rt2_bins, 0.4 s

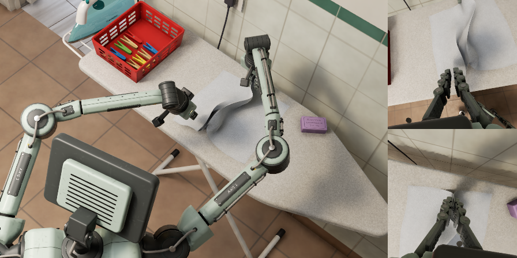R 637 -537 934, 14 -15 -98, -71 -70 1, 4. L 524 -316 949, 34 -33 -88, -71 -70 -1, 8. Camera -446 -124 2397, 53 -11 -84, -10 -99 7

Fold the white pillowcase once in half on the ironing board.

0 128 128 127 128 128 128 255 128 128 128 130 128 128 235
